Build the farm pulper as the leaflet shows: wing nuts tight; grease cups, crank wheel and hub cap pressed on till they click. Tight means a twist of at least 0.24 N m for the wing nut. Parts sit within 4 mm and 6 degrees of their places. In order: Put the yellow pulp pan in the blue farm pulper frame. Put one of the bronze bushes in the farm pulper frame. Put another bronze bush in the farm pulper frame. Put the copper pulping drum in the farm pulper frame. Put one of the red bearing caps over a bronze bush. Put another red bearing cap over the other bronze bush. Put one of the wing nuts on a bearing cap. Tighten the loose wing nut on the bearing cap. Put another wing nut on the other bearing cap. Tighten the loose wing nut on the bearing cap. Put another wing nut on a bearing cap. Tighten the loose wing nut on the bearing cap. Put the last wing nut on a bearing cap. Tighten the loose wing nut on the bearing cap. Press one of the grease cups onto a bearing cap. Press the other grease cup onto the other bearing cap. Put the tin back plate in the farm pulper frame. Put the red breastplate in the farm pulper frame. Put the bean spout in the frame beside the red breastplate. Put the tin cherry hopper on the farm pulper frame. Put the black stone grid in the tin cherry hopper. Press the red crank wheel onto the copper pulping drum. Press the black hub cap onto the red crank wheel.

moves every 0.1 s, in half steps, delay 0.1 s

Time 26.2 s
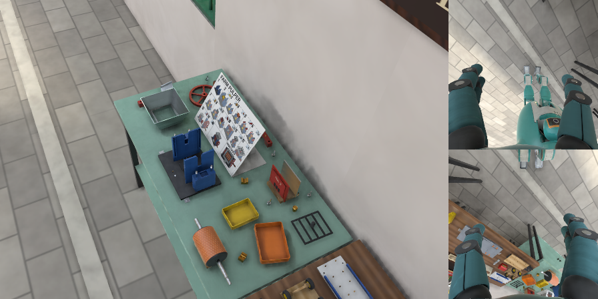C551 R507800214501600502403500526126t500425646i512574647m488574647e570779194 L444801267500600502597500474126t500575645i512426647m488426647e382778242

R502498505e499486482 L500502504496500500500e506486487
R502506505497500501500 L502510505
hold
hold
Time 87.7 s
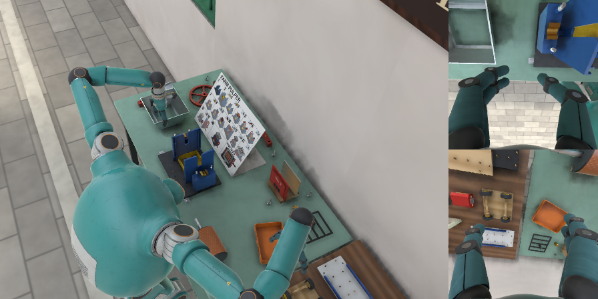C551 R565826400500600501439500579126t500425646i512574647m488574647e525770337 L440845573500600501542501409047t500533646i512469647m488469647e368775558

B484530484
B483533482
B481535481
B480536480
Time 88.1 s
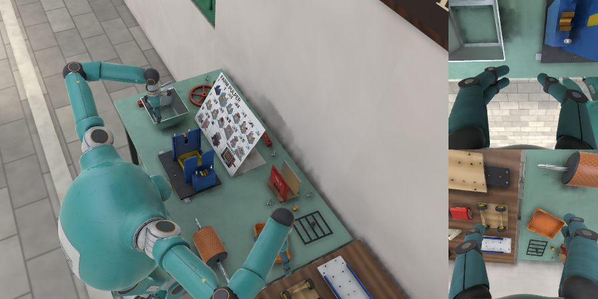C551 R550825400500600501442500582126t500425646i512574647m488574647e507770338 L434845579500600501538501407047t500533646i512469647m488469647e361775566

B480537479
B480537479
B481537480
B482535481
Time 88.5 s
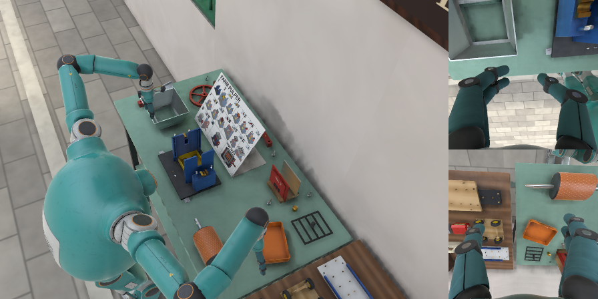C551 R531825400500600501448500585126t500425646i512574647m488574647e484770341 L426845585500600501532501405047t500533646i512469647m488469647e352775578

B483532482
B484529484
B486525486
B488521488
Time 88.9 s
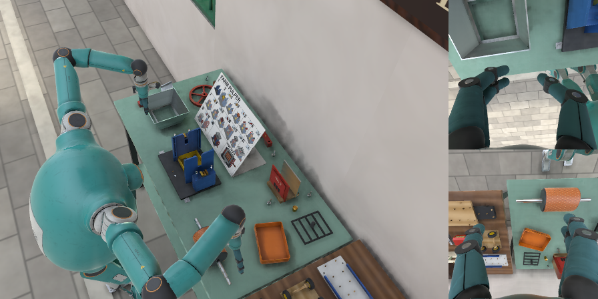C551 R514825401501600500452500588126t500425646i512574647m488574647e465770345 L420845592500600501527501404047t500533646i512469647m488469647e346775588

B491516491
B494511494
B497505497
hold
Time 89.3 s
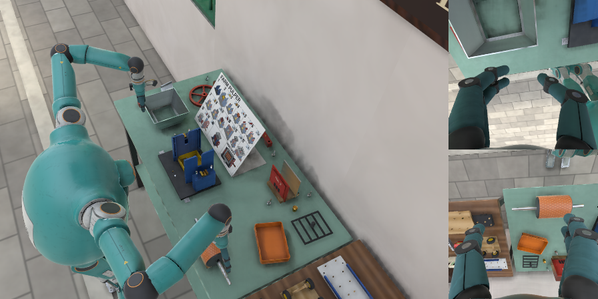C551 R505825402501600500455500589126t500425646i512574647m488574647e455770347 L416846596501600501524501403047t500533646i512469647m488469647e342775594

hold
hold
hold
R498502505500502500500t500501500i500499500m500499500
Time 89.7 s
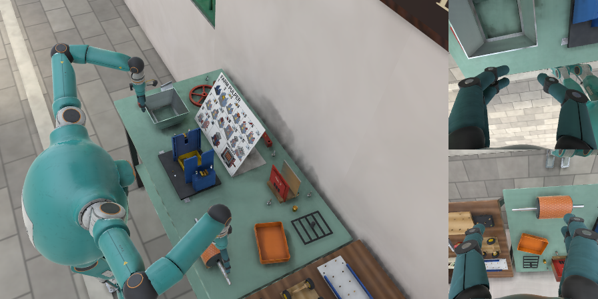C551 R506825402500600500455500589126t500425646i512574647m488574647e454770347 L417845596500600501524501403047t500533646i512469647m488469647e342775594

R491516525500518500500
R485530544500536500500
R487536549500548500500
R492536547500554500500
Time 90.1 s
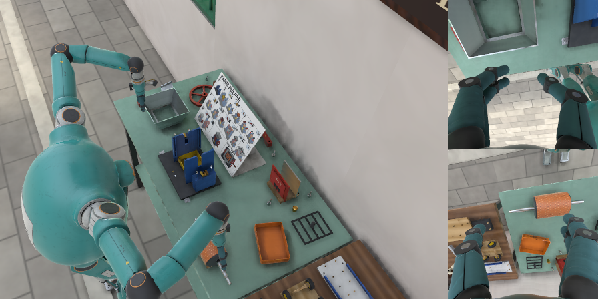C551 R504829407500600500467500594126t500426646i512573647m488573647e457771348 L416845596500600501524501403047t500533646i512469647m488469647e342775594

R495536541500558500500
R495536540500560500500
R496536538500560500500
R497534536502560501500
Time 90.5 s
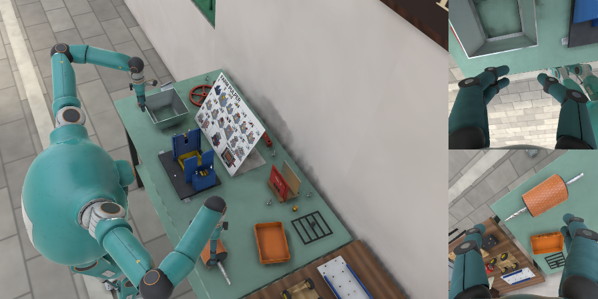C551 R502836416501600500509500600126t500426646i512573647m488573647e465775352 L416845596500600501524501403047t500533646i512469647m488469647e342775594

R495532535502560501500
R493532534500562500500
R491534535500562500500
R491536535500560500500
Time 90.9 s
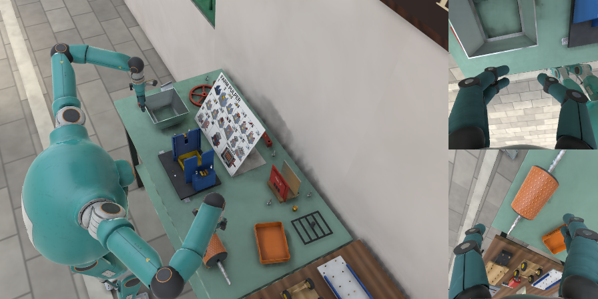C551 R501844424500600500551500586126t500426646i512573647m488573647e471780356 L416845596500600501524501403047t500533646i512469647m488469647e342775594

R491540535500558500500e528520526
R493546536500554500500e528524526
R497554531501542498500e524528524
R499556522501526498500e519526522
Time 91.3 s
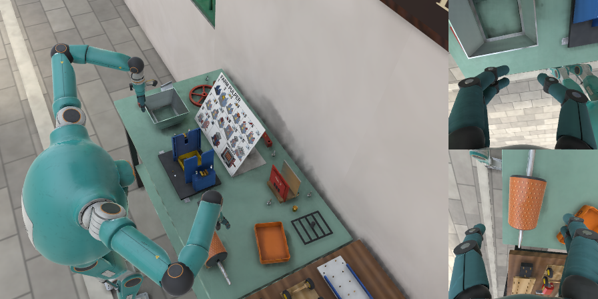C551 R500853432500600499582501557126t500426646i512573647m488573647e477785361 L416846596500600501524501403047t500533646i512469647m488469647e342775594

R500538511500512500500e511520509
R500516504e505508504
hold
hold
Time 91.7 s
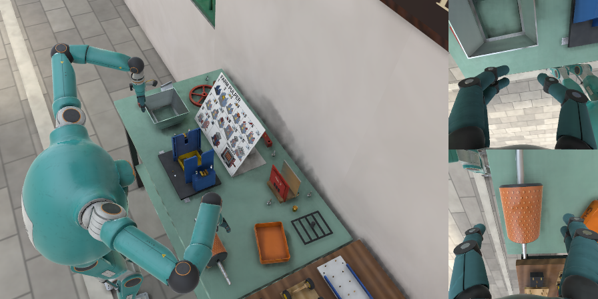C551 R500861435500600499589501546126t500426646i512573647m488573647e480790364 L416846596500600501524501403047t500533646i512469647m488469647e342775594

R500522496
R503542493502502501500
R504566495
R504580500
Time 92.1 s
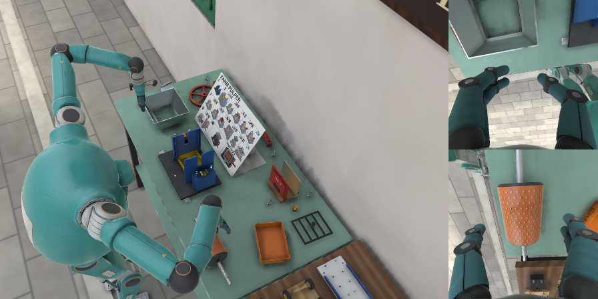C551 R500865434500600500589500546126t500426646i512573647m488573647e480791364 L416846596500600501524501403047t500533646i512469647m488469647e342774594

R504578502
R503568499
R501550498
R496532498
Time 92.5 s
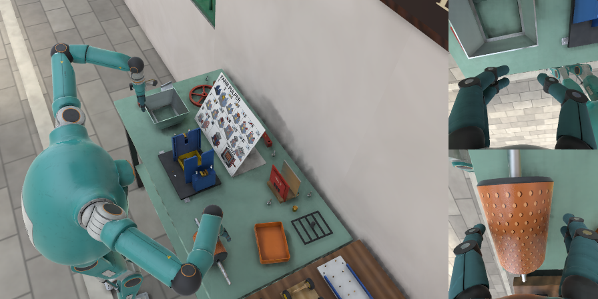C551 R501881434499600500589500545126t500426646i512573647m488573647e482799366 L416845596500600501524501403047t500533646i512469647m488469647e342774594

R498514499
hold
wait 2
Rt500508500i500492500m500492500
Rt500512500i500488500m500488500
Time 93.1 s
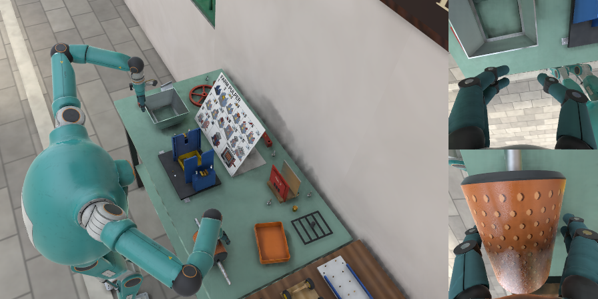C551 R500885434500600500589500545126t500426646i512573647m488573647e482801366 L416845596500600501524501403047t500533646i512469647m488469647e342774594

Rt500511500i500489500m500489500
Rt500508499i500490499m500490499
Rt500506500i500489500m500489500
Rt500506500i500489500m500489500
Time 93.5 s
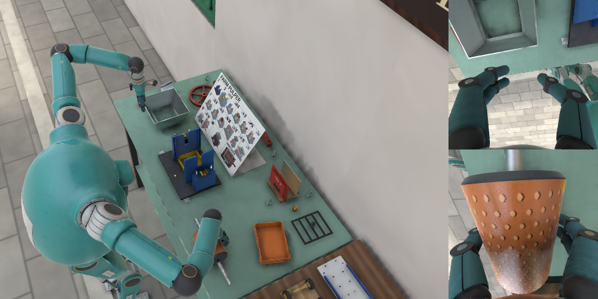C551 R500885434500600500589500545104t500438646i512560647m488560647e482801366 L416845596500600501524501403047t500533646i512469647m488469647e342774594

Rt500506500i500488500m500488500
Rt500500501i500501500m500501500
Rt500504501i500497500m500497500
Rt500517501i500489500m500489500
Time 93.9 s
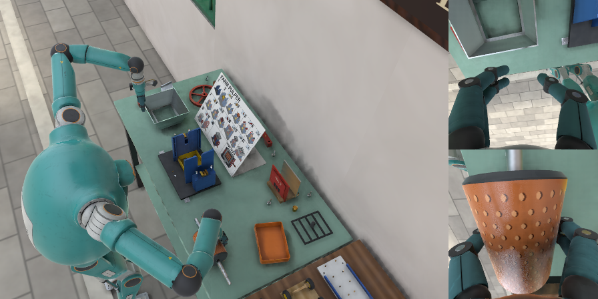C551 R500885434500600500589500545089t500442646i512548647m488548647e482801366 L416845596500600501524501403047t500533646i512469647m488469647e342774594

Rt500532499i500477498m500477498
Rt500533498i500477498m500477498
Rt500536495i500470495m500470495
Ri500469495m500469495
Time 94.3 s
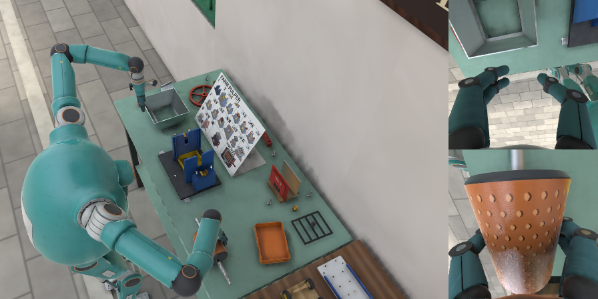C551 R500885434500600500589500545083t500447646i512548647m488548647e482801366 L416845596501600501524501403047t500533646i512469647m488469647e342774594

R504492502t500532496
R502480501
R502466501
R499458502
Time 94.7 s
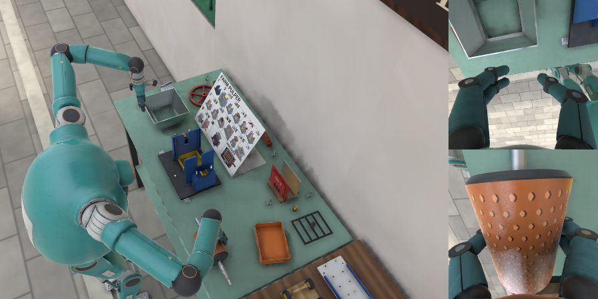C551 R500885434500600500589500545082t500449645i512548647m488548647e482801366 L417845596500600501524501403047t500533646i512469647m488469647e342774594

R497460501
R497474501
hold
hold
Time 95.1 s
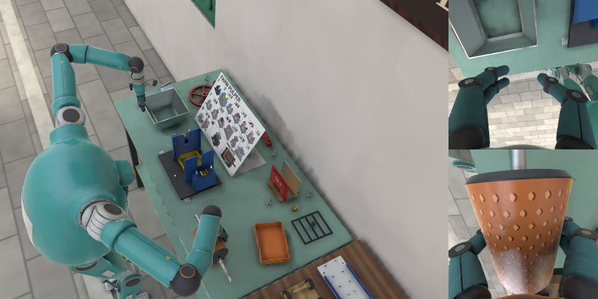C551 R500878434500600500589500545082t500449645i512548647m488548647e481798365 L416845596501600501524501403047t500533646i512469647m488469647e342774594

hold
R499464522
R498434549498500499500
R494420581
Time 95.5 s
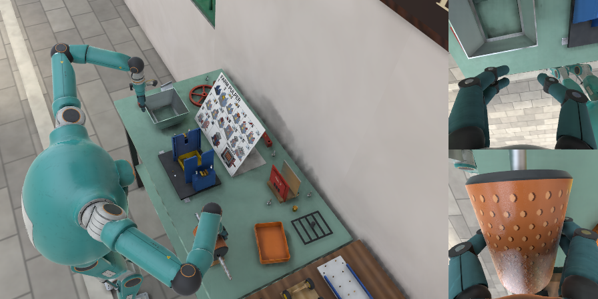C551 R500874436500600500589500545082t500449645i512548647m488548647e482797365 L417845596500600501524501403047t500533646i512469647m488469647e342774594

R486424599496500498500e546496582
R484424605496500498500e547492596
R481424601496500498500e541490599
R481428601496500498500e532486604
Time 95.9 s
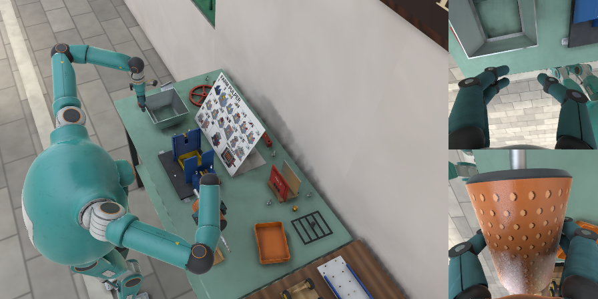C551 R498859457501600498589500545082t500449645i512548647m488548647e491796381 L417846596500600501524501403047t500533646i512469647m488469647e342775594

R480432603496500498500e524482612
R484432605495500496500e516476615
R484432605e508472618
R482434608496498498500e499470620
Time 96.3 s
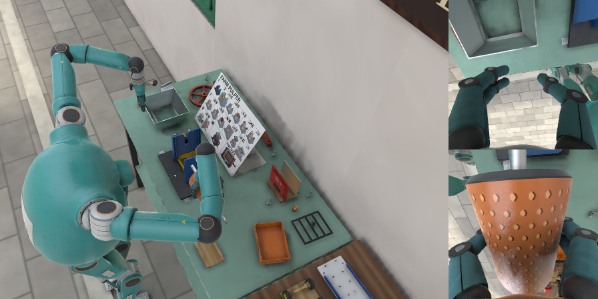C551 R494845479503600494589500545082t500449645i512548647m488548647e497793405 L416845596500600501524501403047t500533646i512469647m488469647e342774594

R479438611496498498500e489468622
R473446615497500497500e475452625
R470454616497500497500e463448621
R465460618497500497500e450460620
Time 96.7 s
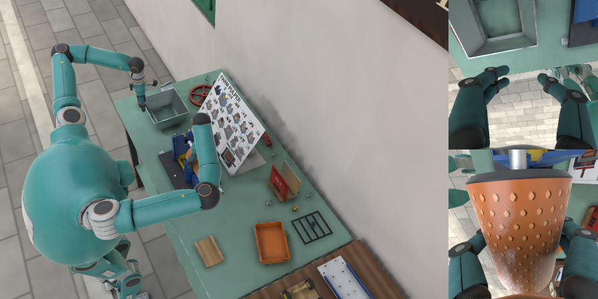C551 R490834503504599491589501545082t500449645i512548647m488548647e495786431 L417845596500600501524501403047t500533646i512469647m488469647e342775594

R458472617497500497500e441478622
R456482614497498497500e430486618
R456494607e423496608
R466514586501500498500e432508583
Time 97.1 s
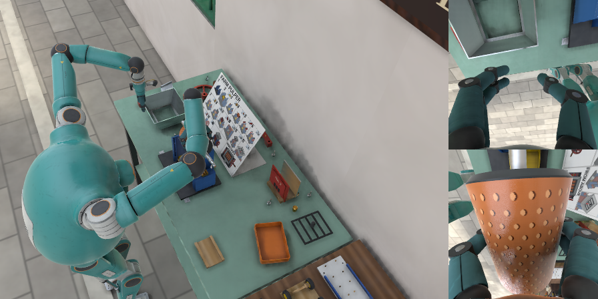C551 R482830528505599487589501546082t500449645i512548647m488548647e482780458 L416846596500600501524501403047t500533646i512469647m488469647e342775594

R477530560e450518557
R492524527501500498500e477514527
R501506507e495504506
Re502496496
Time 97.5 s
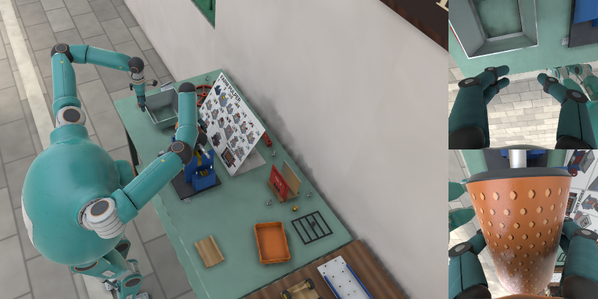C551 R477836539506599487589501546082t500449645i512548647m488548647e471784472 L416846596500600501524501403047t500533646i512469647m488469647e342775594

hold
R498496499
R498508504502502501500
R501520507501502503500
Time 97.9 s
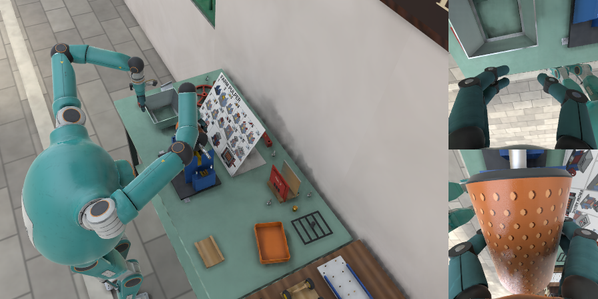C551 R478836539506599488589500546082t500449645i512548647m488548647e471783472 L416845596500600501524501403047t500533646i512469647m488469647e342775594

R502526505
R501522503
R500514500
R500506500
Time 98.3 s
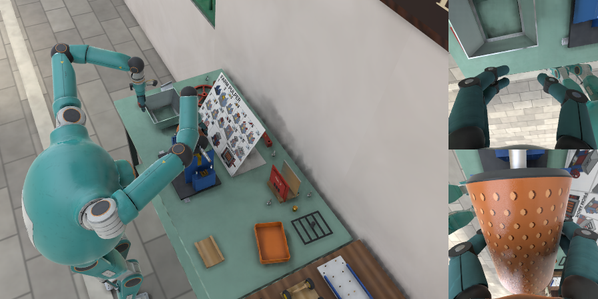C551 R478842540505599488589501545082t500449645i512548647m488548647e471787473 L417846596500600501524501403047t500533646i512469647m488469647e342775594

R495498506
R492496512502500501500
R494504508507500503500
R497514501513500506500
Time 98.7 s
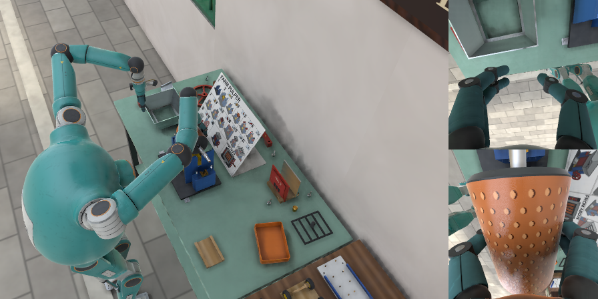C551 R478844541505599488590501545082t500449645i512548647m488548647e470788474 L416845596500600501524501403047t500533646i512469647m488469647e342775594

R498522499517500510500e535514465
R498522499517500510500e533516465
R497510501513500506500e521510477
R495500502505500502500e508504493
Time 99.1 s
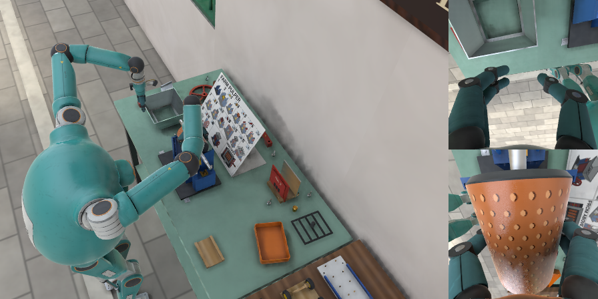C551 R478849541499600499589501545082t500449645i512548647m488548647e476792467 L417845596500600501524501403047t500533646i512469647m488469647e342774594

Re502498501
hold
hold
R496522505
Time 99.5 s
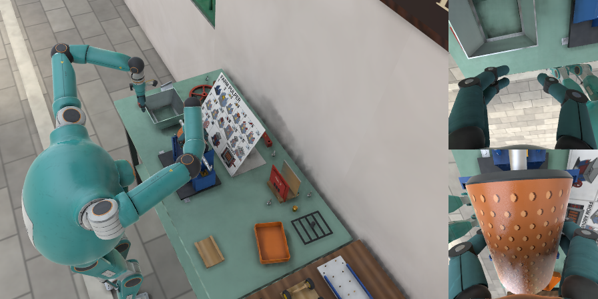C551 R478850541499600500589501545082t500449645i512548647m488548647e478793466 L417846596500600501524501403047t500533646i512469647m488469647e342775594

R498556505
R497574503
R497566501e497534501
R497554501e495526502
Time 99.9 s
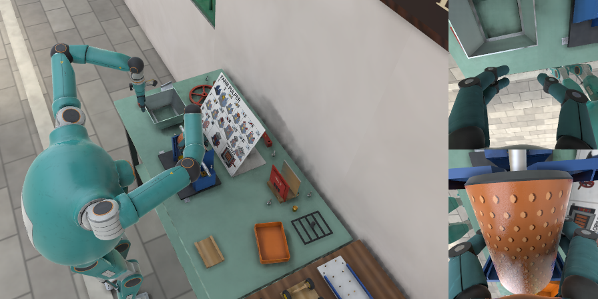C551 R478861541499600500589501545082t500449644i512548647m488548647e478798466 L416845596500600501524501403047t500533646i512469647m488469647e342775594

R497534503e496516505
R497522501e497512503
R499516502e498510504
R499504502e498502504
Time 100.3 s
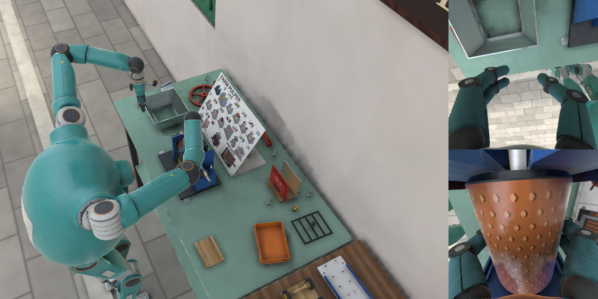C551 R478870541499600500589501545082t500449644i512548647m488548647e477804466 L416845596500600501524501403047t500533646i512469647m488469647e342775594

Re499500502
hold
hold
R499504502t500525499i500477497m500476497
Rt500508501i500492500m500492500
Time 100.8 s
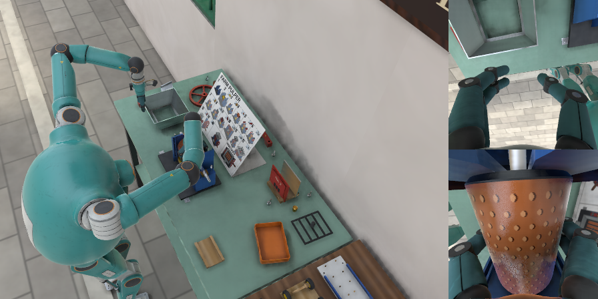C551 R478871541499600500589501545082t500449644i512548647m488548647e477804466 L416845596500600501524501403047t500533646i512469647m488469647e342774594

Rt500499500i500501500m500501500
Rt500498500i500502500m500502500
Rt500498500i500503500m500503500
Rt500497500i500504500m500504500
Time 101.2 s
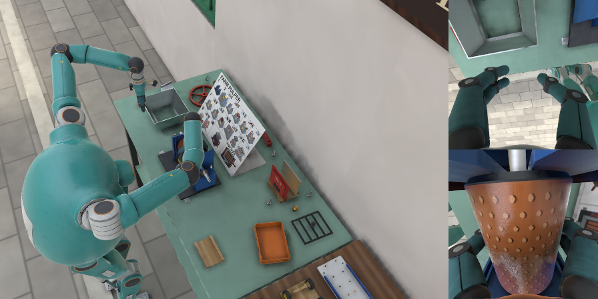C551 R478871541499600501589501545088t500445644i512550647m488550647e477804466 L416846596500600501524501403047t500533646i512469647m488469647e342775594

Rt500490501i500512500m500512500
Rt500484501i500517500m500517500
Rt500488501
hold
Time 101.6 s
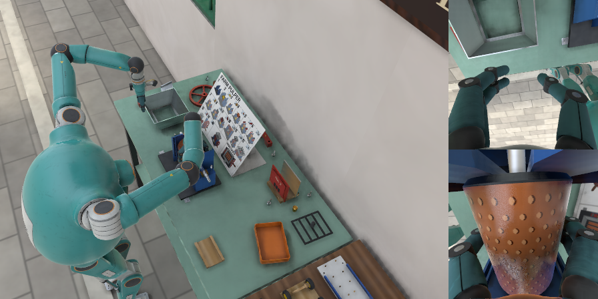C551 R478871541499600501589501545114t500433645i512564647m488564647e477804466 L416846596500600501524501403047t500533646i512469647m488469647e342775594

hold
hold
Ri500501500m500501500
hold
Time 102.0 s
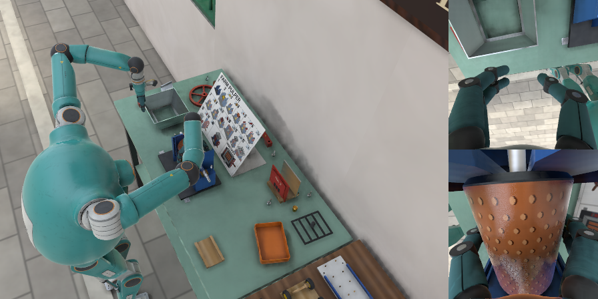C551 R478871541499600500589501545122t500430645i512569647m488569647e477804466 L416846596500600501524501403047t500533646i512469647m488469647e342775594

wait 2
R502480501 L496500518500482500500t500504500i500495500m500496500
R502458501 L492500538500464500500t500512500i500487500m500487500
R503434499 L488500547500452500500t500520500i500479500m500479500
R499420497e506450496 L486500546500446500500t500525500i500474500m500474500
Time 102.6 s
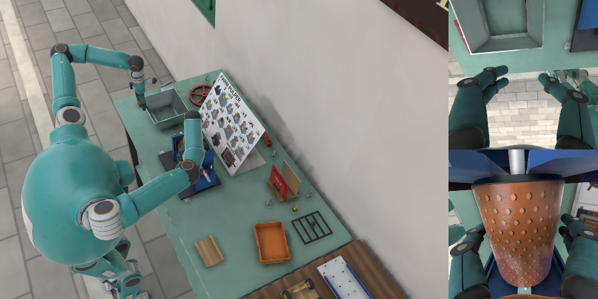C551 R478867541499600501589501545123t500429645i512569647m488569647e477802466 L416845600500600501536501407054t500536646i512465647m488465647e342775594

R498406499e503442499 L485500544500444500500t500524500i500476500m500473500
R498406495e502446496 L486500542500442500500i500481499
R504420476 L487502538500442500500t500511499m500490499
R511440450 L488502536500442500500t500507499
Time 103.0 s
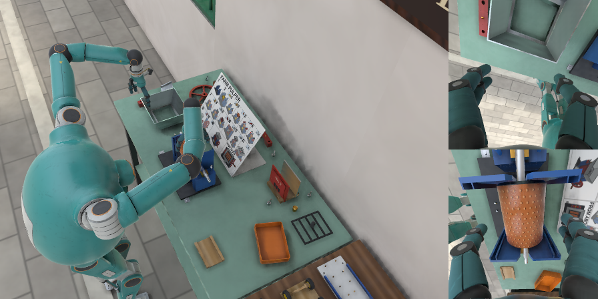C551 R478848540499600501589501545123t500430645i512569647m488569647e478791465 L413846609500600500571500430111t500564646i512437647m488435647e341775594

R521470415 L490502537500442500500i500498500
R529490386 L490502537500442500500t500501500
R539508375e561504378 L491506535500442500500
R542516376e548506379 L493510534502444501500
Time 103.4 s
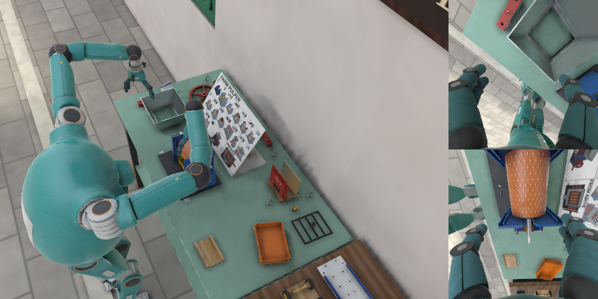C551 R482840523499600501589500545123t500430645i512569647m488569647e489788449 L410846618500600500594500467121t500570645i512432646m488432647e341775594

R539520375e536508376 L493516536502442501500
R535518373 L494516537501442498500
R536520371 L494522537500444500500
R537520370 L494526539500444500500
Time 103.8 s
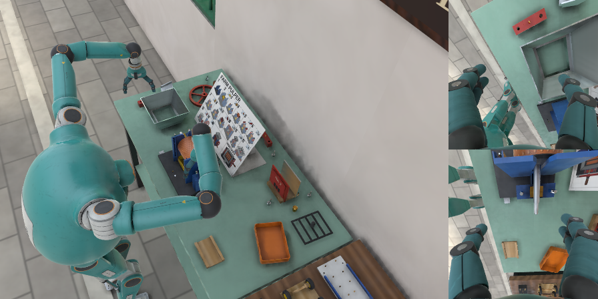C551 R490843496499600501589500545123t500430645i512569647m488569647e496789421 L409849625500600500600500509120t500569645i512432647m488432647e342776595

R540518371498500499500 L495536546500446500500
R541516374 L497548551500452500500
R538516377e468486380 L501570562502472501500
R533516379 L505584566502490501500
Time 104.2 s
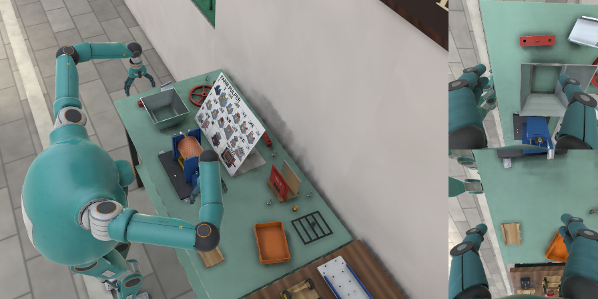C551 R498847468500600501589500545123t500430645i512569647m488569647e494790393 L408857635500600499588500547120t500569645i512432647m488432647e347780597

R532518381 L505588553e553540513
R528520388500500500500 L503576532e538536508
R525516400 L502544516e518522504
R523510420
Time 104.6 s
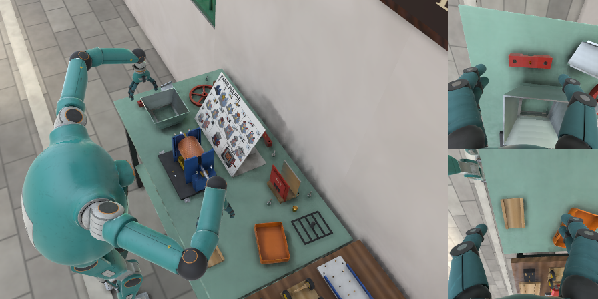C551 R504851443500600501589500545123t500430645i512569647m488569647e484787370 L409875646499600499586501551120t500569645i512432647m488432647e358789599

R513506456
R505504485
hold
hold
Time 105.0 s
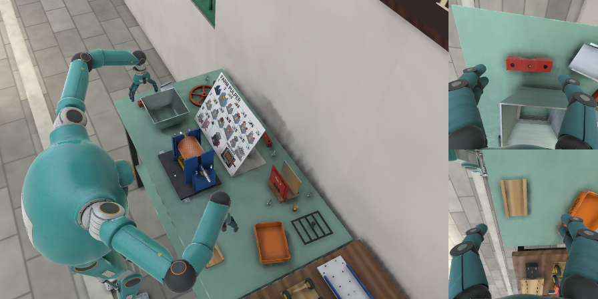C551 R507853432500600501589500545123t500430645i512569647m488569647e478785363 L409876646500600500586500551120t500569645i512432647m488432647e358790600

L500516504
L502534510501500498500
L508552512
L513558510
